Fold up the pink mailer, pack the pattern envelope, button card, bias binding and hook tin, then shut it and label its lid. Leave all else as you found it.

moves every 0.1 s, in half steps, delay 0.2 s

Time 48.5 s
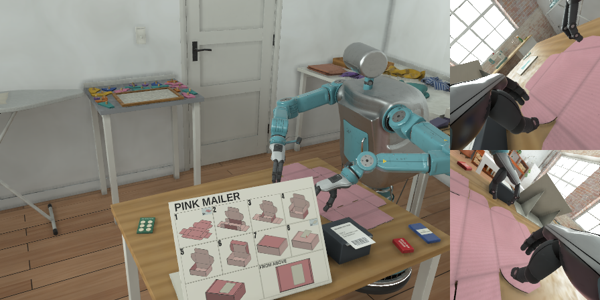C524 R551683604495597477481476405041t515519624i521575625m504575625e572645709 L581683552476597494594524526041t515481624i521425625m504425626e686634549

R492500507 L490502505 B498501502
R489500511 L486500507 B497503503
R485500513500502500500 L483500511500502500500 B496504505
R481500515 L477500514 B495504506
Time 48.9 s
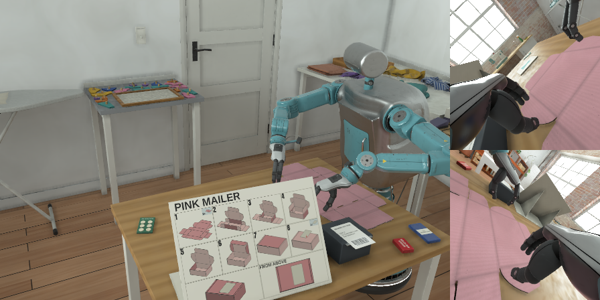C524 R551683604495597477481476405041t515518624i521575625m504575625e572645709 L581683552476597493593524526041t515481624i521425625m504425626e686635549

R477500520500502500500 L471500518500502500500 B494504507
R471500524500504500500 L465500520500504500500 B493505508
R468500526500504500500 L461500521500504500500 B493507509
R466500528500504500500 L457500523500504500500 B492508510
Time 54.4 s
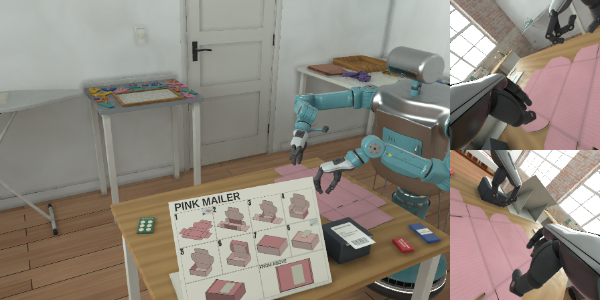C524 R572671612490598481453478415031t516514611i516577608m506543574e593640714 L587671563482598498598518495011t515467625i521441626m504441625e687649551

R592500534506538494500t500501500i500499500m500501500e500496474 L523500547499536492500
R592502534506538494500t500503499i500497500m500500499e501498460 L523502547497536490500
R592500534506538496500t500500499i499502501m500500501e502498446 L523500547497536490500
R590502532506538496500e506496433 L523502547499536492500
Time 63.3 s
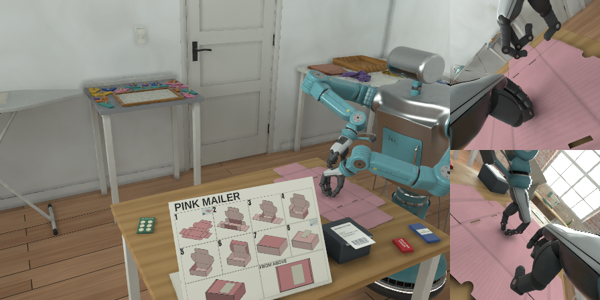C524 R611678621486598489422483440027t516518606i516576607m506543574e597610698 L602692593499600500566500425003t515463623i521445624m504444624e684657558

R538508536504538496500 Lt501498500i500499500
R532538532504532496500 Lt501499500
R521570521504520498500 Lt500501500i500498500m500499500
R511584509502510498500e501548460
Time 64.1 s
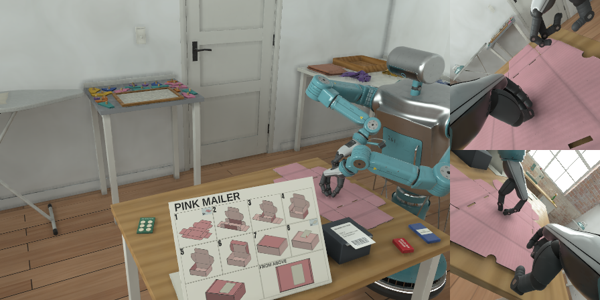C524 R621689631488599496406488468027t516518606i516576607m506543574e600615685 L602692593499600500566500425004t515463623i521444624m504443625e684657558

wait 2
Lt501500500i500499500
hold
R496502500
hold
Lt501498500i500501500
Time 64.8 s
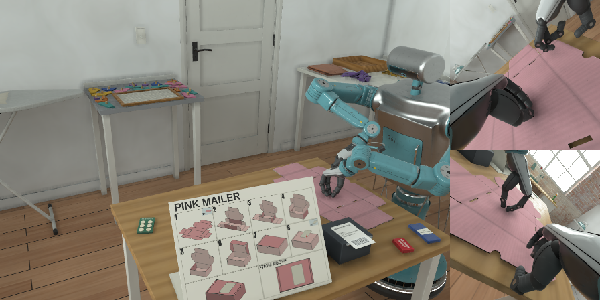C524 R622691631488599496406488467027t516518606i516576607m506543574e600616684 L602692593499600500566500425003t515462623i521445624m504443625e684657558

Lt501497500m500501500
hold
R498504498
R494518496 Lt500503501i500496501m500498501
R490532495
R490530495 Lt500504501i500497501
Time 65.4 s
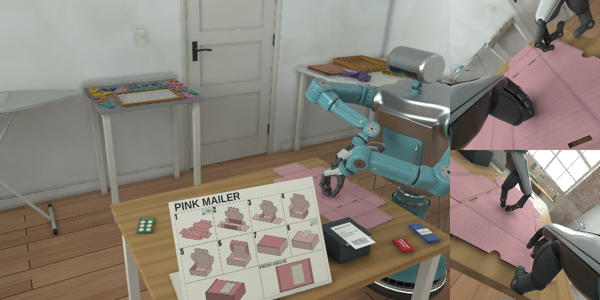C524 R621692631488599496406488467027t516518606i516576607m506543574e600617684 L602692592499600500566500425002t515462623i521446624m504444625e684657558

R490518495 Li500497501
R490508495 Lt501504502
R490504495t501500500 Lt501504502m500498501
R490504495 Lt501505502
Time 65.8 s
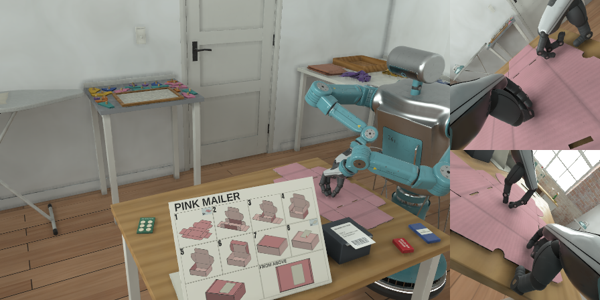C524 R620697630488599496406488467027t515518606i516576607m506543574e600620684 L602692593499600500566500425004t515463623i521444625m504443625e684657558

R490504495t501500500 Li500498501
Li500498501m500499500
R492506495
hold
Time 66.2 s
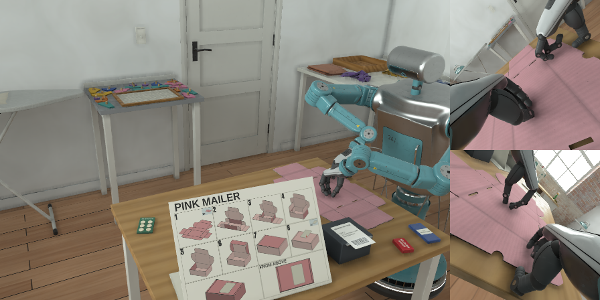C524 R619696630489599496406488467029t515516607i516576607m506543574e600620684 L602692593499600500566500425006t514463624i521442625m504442626e684657558

Rt502502499 Lt502505502
R492506497498502500500 Lm500501500
R492502497486500499500e493500514 Lt503506502
R490498497472498496500t503503499e484504535 Lt503506501i501498500
R488498497465498492500e479512549
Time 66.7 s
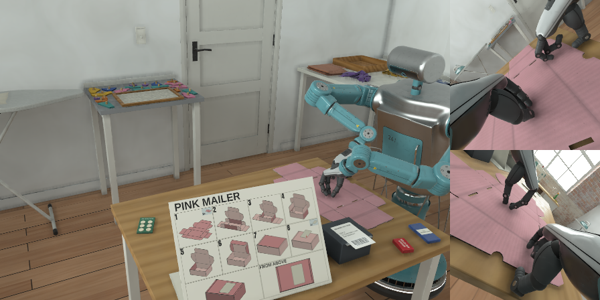C524 R619696629490599495406488467029t515516607i516576607m506543574e599620685 L602692593499600500566501425007t514463625i521441626m504441626e684657558

R492498499465496490500e480518555 Lt503506501
R494498498467492488500 Lt503506501
R494498496469488488500e481530573 Li499500500
R496498494479478491500e487528571
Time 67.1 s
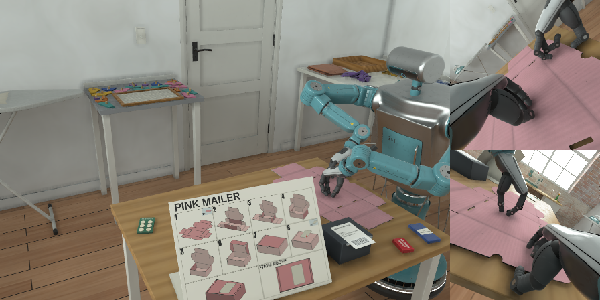C524 R618696629496596472407486466028t516517607i516576607m506543574e596622694 L602692593499600500566501425008t514465624i522441626m504442626e684657558

R497498490492468499500 Lt504505501
R497498488498464500500
R497498490498462500500 Li500500501
R497498490498462500500
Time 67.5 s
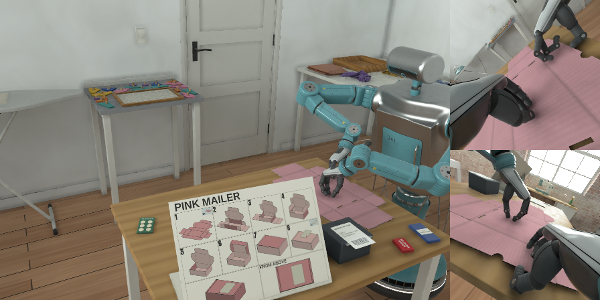C524 R619696628507592462414486451027t517518607i516576607m506543574e593626707 L602692593499600500566501425009t514465624i521441625m504442625e684657558

R499498490500464500500t500501499
R499496490504468506500t499501499 Lt505503502i500499500
R499494490511474511500e505460486
R497490490515492515500e509452457
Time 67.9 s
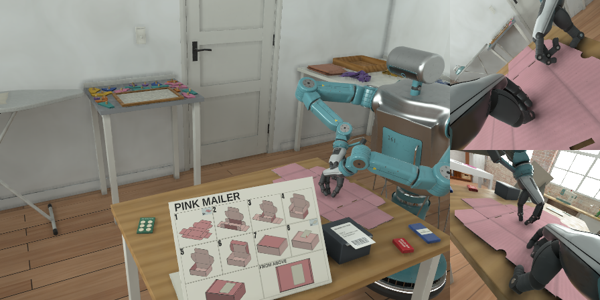C524 R620696626516592465430486430027t518518607i516576607m506543574e593624715 L601692593498600500566501425009t514466624i521443626m504442625e684657558

R495486492517510519500t498501499 Lt505503501
R492482495518520523500 Li501500500
R490478493518522523500
R485472491516522523500t498502498
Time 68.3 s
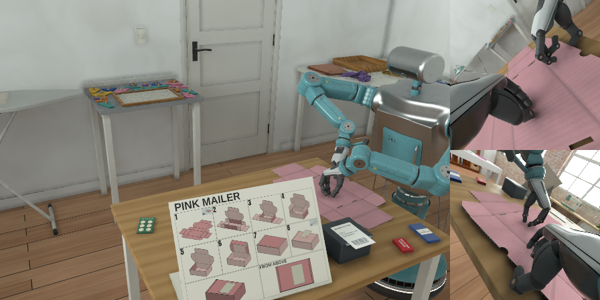C524 R620694626506597476433486427028t517517607i516576607m506543574e594616708 L602692593499600500566501425008t515464625i521441626m504442625e684657558

R483468489516522523500t498503498
R479464487507514520500e524460462
R477462485497506514500 Li500501500
R471466482493502510500
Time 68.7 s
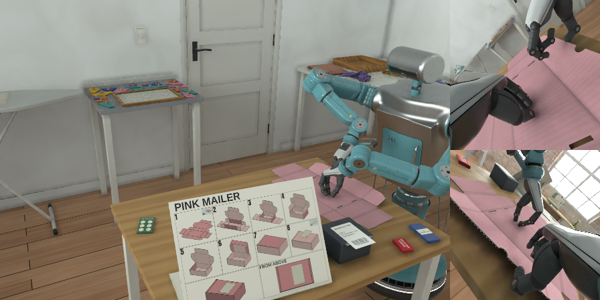C524 R617689626488599488425483436028t516517607i516576607m506543574e598609695 L601692593499600500566501425007t515464624i522441626m504442625e684657558

R467470478493502509500t500503498 Lt505505501i499501499
R462474474
R460484475t500502498
R458496473506500494500e500492504
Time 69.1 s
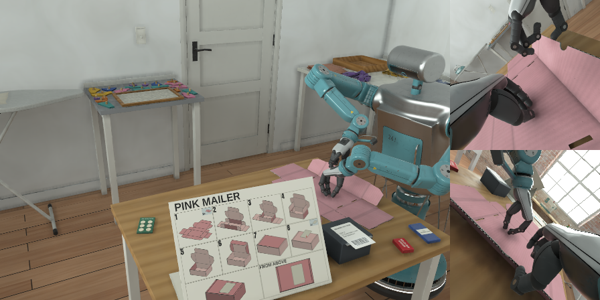C524 R612681622481597484426475438027t515518606i516576607m506543574e600604695 L601692593499600500566501425007t515464624i521443625m504442625e684657558

R458506471511500487500t500500499e500494500 Li500499501
R456512469t500499500e500504496
R456518471t500498500e497512492 Lm500499500
R460526475 Lt506505502
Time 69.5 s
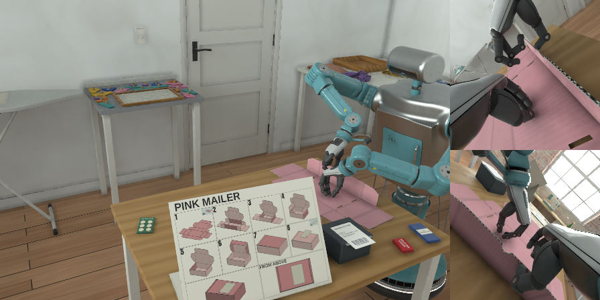C524 R604681617486598489425482437025t516520605i516576607m506543574e600602696 L601692593499600500566501425007t515464624i521442625m504442625e684657558

R465528478500500500500t500498500
R469530482
R475530486 Li501499500
R485522491t500498500
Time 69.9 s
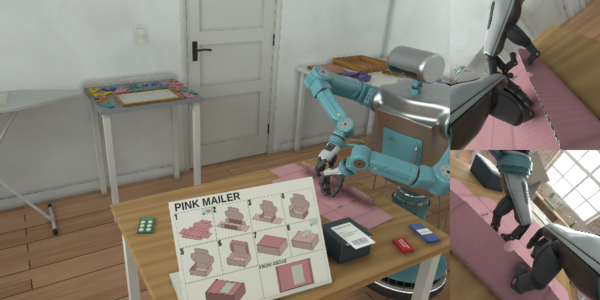C524 R597685612487598489425483437027t516518606i516576607m506543574e600606694 L601692593499600500566501425007t515464624i521442625m504441625e684657558

R492512499
R504502506t500499500
R519490515
R536482524e505478510 Lt506506502i499500500
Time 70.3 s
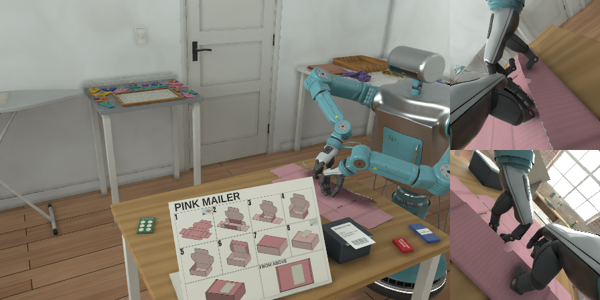C524 R595687611487599489425483436028t517517606i516576607m506543574e599608693 L602692593499600500566501425007t515464624i522442625m504441625e684657558

R546478529e507472510
R550486533
R550496531 Lt506506502
R531498520 Lt506507502
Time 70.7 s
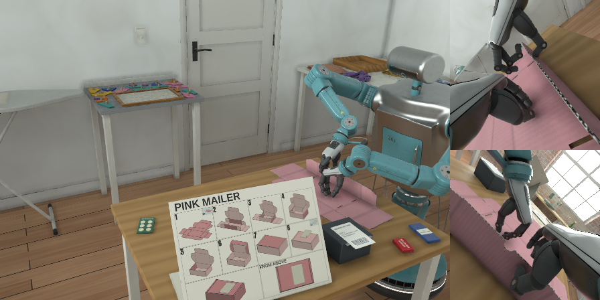C524 R603683617486598489425482436028t516517607i516576607m506543574e600604695 L601692593499600500566501425007t515464624i521442625m504441625e684657558

R512502507
Rt500501500
hold
Lt506507501
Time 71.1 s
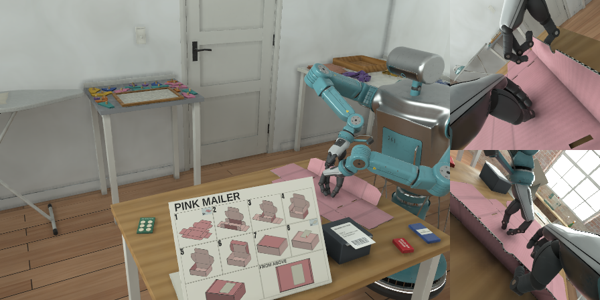C524 R609683620486598488425482437028t516517607i516576607m506543574e600603696 L601692593499600500566501425007t515464625i521442625m504441625e684657558

hold
Rt499494505i499505505 L504516498500498498500t506513501i500495500m500495500
Rt498487513i499511514 L498500494500492498500t506520501i500489500m500490500
R493488510504496498500t498484516i499512516 L501486510502490498500t505528500i500481500m500485500
R484466529509488491500t498483512i500515512 L509478544t501530498i500480500m500483500e500490498
R479452549511478489500t501488506i500513505 L514478555t496515499i500482500m500482500
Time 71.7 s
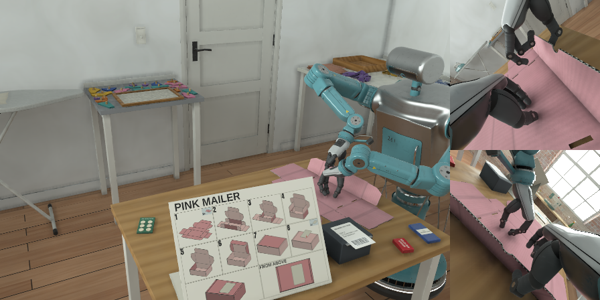C524 R609683620487599489425483436040t515509616i515585618m506543574e600603695 L601692592500600499568499427026t520476625i521435625m504435625e683657557

R478452566511472489500t502492502i500509501e507462612 L508490532t495509499i500484500m500483500
R481466573507470490500t501496500e506488622 Lt496507500i500484500m500482500
R487480577501468492500e500528630 Lt498510501i500483500m500482500
R491494581498466494500e501558636 Lt499512500m500483500
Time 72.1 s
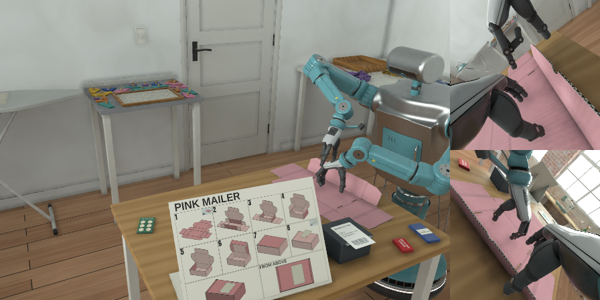C524 R605673632495600495436493424064t516493625i515601625m506543574e601596713 L603688600500600500570500428070t517497624i521412625m504413626e683656557

R491498583498466494500e513570633 Lt499509498i500494499
R493500583498466494500e526572629 Li500496499
R493502583498466496500e538574616 Lt500503499
R493518573496470496500 L500506502
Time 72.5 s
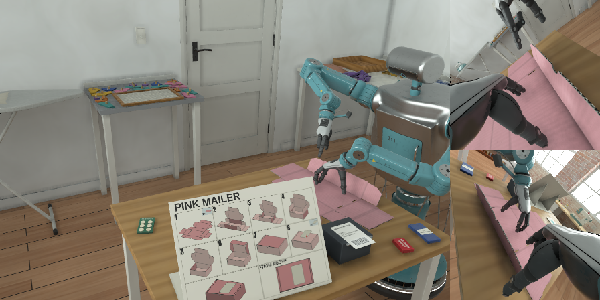C524 R603672649501600493456495411065t515492624i515601625m506543574e602606742 L603689600500600500569500428096t515510623i521398625m504394626e683656557

R494552557498476496500 L500520502
R494572534500484498500e516552531 L498526498
R499574516 L498524498
R490558501500504500500 L500520500
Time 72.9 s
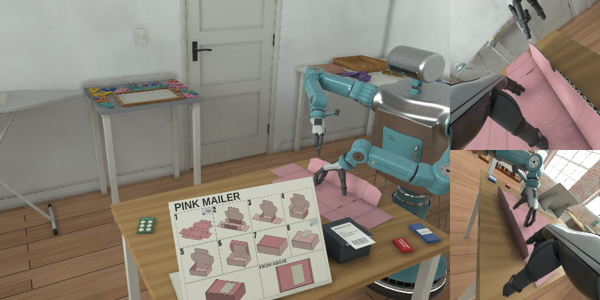C524 R603678663506599491474493404065t515492624i515601625m506543574e610620761 L603691600500600500569500428096t515512623i521395625m504393626e684656558

R473528490496516500500 L502518500
R461510479494526498500 L502520498
R460504465494530494500
R469502452495528492500
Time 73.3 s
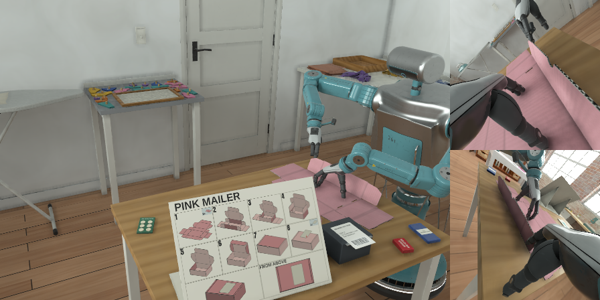C524 R599688663505599489468491406065t515492624i515601625m506543574e610625761 L603693600498600501569502428096t515512623i521395625m504394625e684658558

R482498443495528490500 L500518500
R496494442497528492500i500502499
R510492441502530494500e466490432
R522488444508532497500e467482418
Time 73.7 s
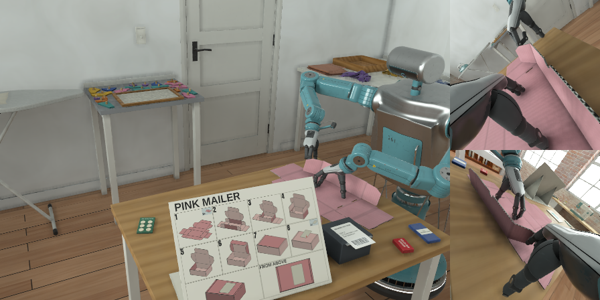C524 R594688652509598484449491415064t515492624i515599626m506543574e604625753 L603693600498600502569503428096t515513623i521395625m504394625e685659558

R529484448512532499500i501505499e470478410 Lm500499501
R537486453516532501500i501506498e475474395
R541492455520530507500i501507498 Lt500499500
R532496466517522509500i501506498
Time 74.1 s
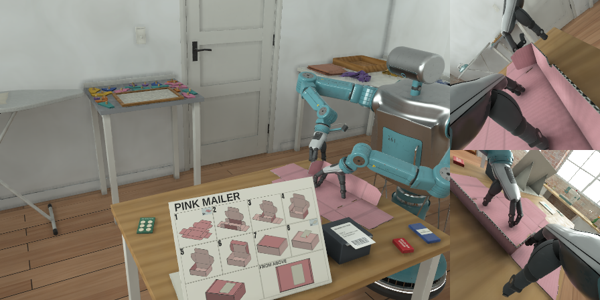C524 R599685641507599489430497428064t515492624i515598626m506543574e597621737 L603693600498600501570503428096t515513623i521395625m504394625e685659558

R517500485 Lt500498500
R504502498
R498502500500500500500i500504498
Lt500498500
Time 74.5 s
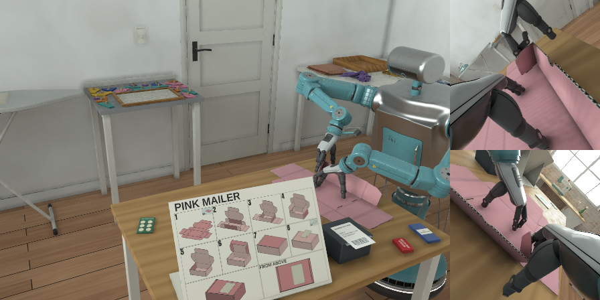C524 R604684636502600497421500438065t515492624i516601625m506543574e594617718 L603693600497600502570503428096t516512622i521395625m505394625e685659558

Ri500503498 Lt500497500m499499501
Ri500503498 Lt500496501
Ri500504498 Lt500496501
R500502494502502500500t500506500i500496499
R501502484502504500500t500511500i500490500
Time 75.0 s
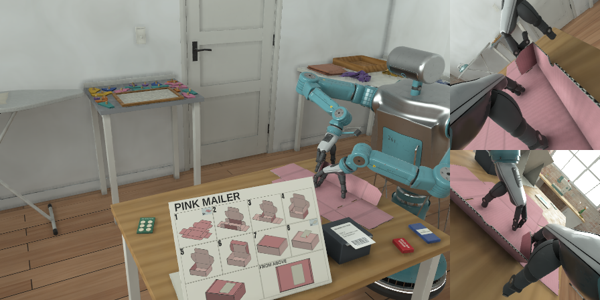C524 R604684636502600497421499438065t515492624i515601625m506543574e594618718 L603693600498600501569503428096t515511622i521395625m504394625e685659558

R502504476502506502500t500511498i500489499
R504504474502506502500t500509494i500488491
R504504474504506502500t500510488i501487483
R502504474504506502500t501511484i501489484
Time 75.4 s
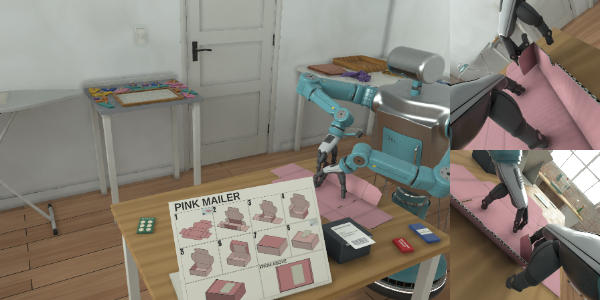C524 R605684633501600498419499441048t515504624i515590625m506543573e594617714 L603693600498600501569503428096t515511622i521395625m504394625e685659558

R501506480t501510487i501491490
R499504490t501512492i501490497
Rt500510497i501489500
Rt499500499i501488500
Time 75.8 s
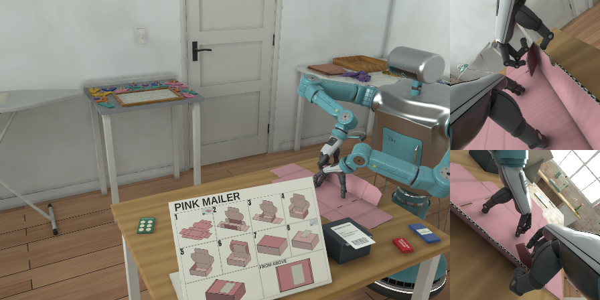C524 R606684628500600500417500444028t517517608i516575607m506543573e594617706 L603693600498600501569503428096t515510623i521395625m504393625e685659558

Ri501491500 Lm499499501
Rt500500499i500500498m500500499
Rt501508498i501498497m500500497
hold
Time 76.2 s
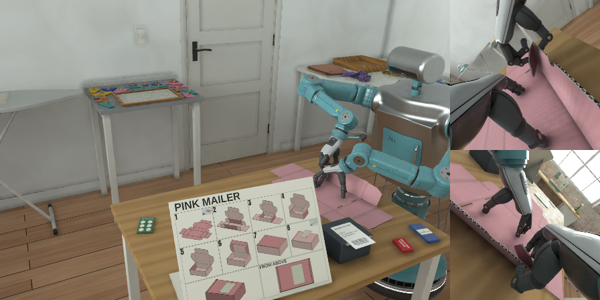C524 R606684628500600500418500443019t516519606i518563608m506543574e594617706 L603693600498600501569503428096t515510623i521395625m504393625e685659558

Rt500504499i500499499m500500497
Rt501505500i501495500m500500497
Rt501505500m500500497
Rt501505499i501494499m500500497
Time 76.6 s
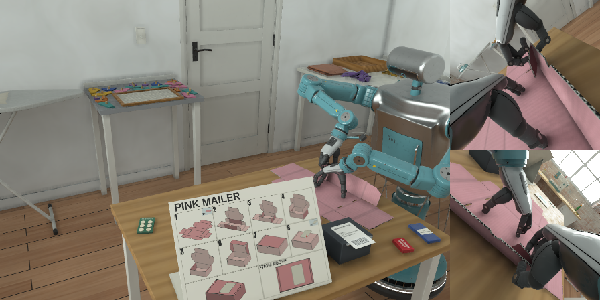C524 R606684628500600500417500443013t517525605i518563606m506543570e594617706 L603693600498600501569503428096t515510623i521395625m504394625e685659558

Rt501507498i501494498m500500497
Rt501507498i501494498m501500497
Ri500495499m501500497
R498498498t501502500i500498500m500500499
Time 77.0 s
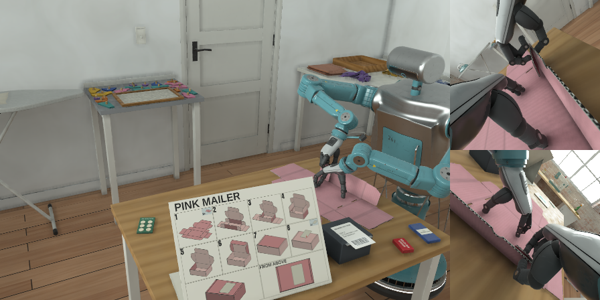C524 R606684628500600500418500443004t517531604i519557605m506543567e594617706 L603693600498600501569503428096t515510623i521395625m504394625e685659558

R498486498t500499501i500501500m499500501e502484502
R498472498t499496501i500502499m499500502
R500456500t499496500i500503500
R492454501500496500500t500496501i500503500
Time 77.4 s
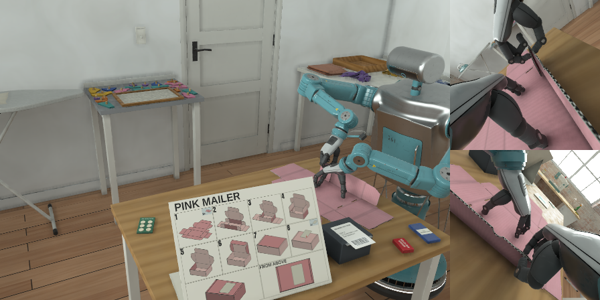C524 R605682628499600500417500443003t518532605i519556605m506543565e594616706 L603693600498600501569503428096t515510623i521395625m504394625e685659558

R472470500498482500500t500494500i499509501m500500502
R452488499496470502500t499489502i498515502m500500505
R442494502496464502500t497489501i497515502m500500506
R442496502496462502500t498493500i498510501m500500505e500510554
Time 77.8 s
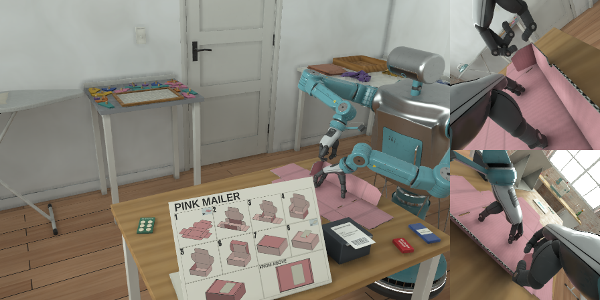C524 R602674628499600499423499437012t517526606i519563606m506543567e595612710 L603693600498600501569503428096t515510623i521395625m504393625e685659558

R444496500496464502500e501506546
R444498500494464502500t501500499m500500502e502506538
R444500500494464502500t501500500i500501500e502510528 Lm499499500
R444500498496464502500e499516522
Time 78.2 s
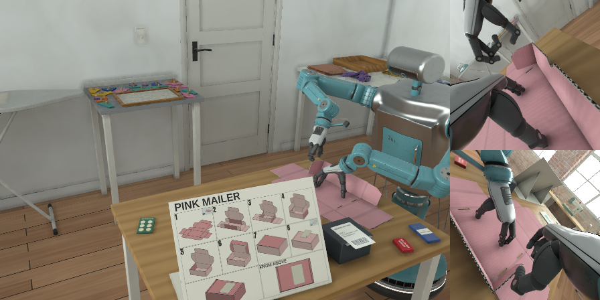C524 R590673628498600496442496418027t515517606i516576607m506543573e595614721 L603693600498600501569503428096t515510623i521395625m504394625e685659558

R444504496496462502500e499516512
R441508494496462502500
R443510494496464502500
R445514492498464502500
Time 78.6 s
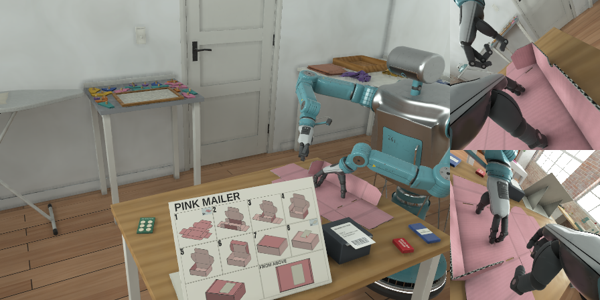C524 R579673628498600492467492406027t516518606i516576607m506543574e595617726 L603693600498600501569502428096t515510623i521395625m504394625e684659558

R443516490498462502500
R443518490498462502500
R445524488496462502500
R445530486496464502500 Lm499499501
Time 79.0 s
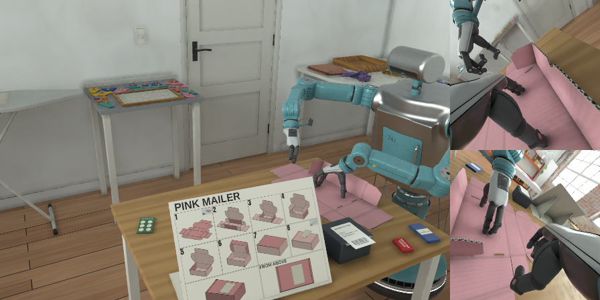C524 R567676626500600490493490401027t516518606i516576607m506543574e593624722 L603693600498600501569502428096t515510623i521395625m504394625e685658558

R447540485498468500500
R451548485500472500500
R461554486500480502500
R473554490
